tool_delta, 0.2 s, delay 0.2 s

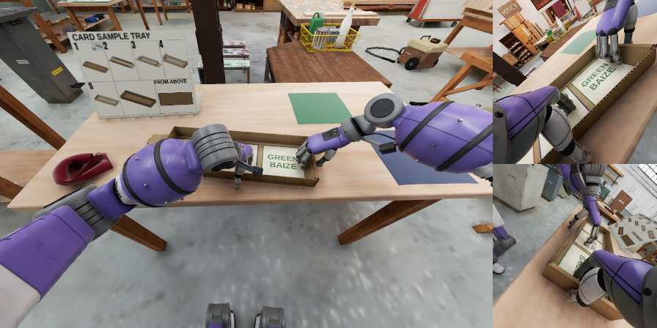R 209 414 322, -1 100 0, -99 -1 11, 18, tips 17 39 124, 21 73 127, 3 71 125, -15 69 122. L -11 414 292, -1 100 -4, -32 -4 -95, 80, tips 15 1 124, 21 -94 125, 4 -94 125, -13 -95 122. Base. Camera 1273, 0 78 62, 100 0 0

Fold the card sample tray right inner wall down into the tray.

R500496502493501501484t504526488i500495500m500491497r501489496 L500502509496500500499t500500500i500499500m499501502r500500500 B500500500
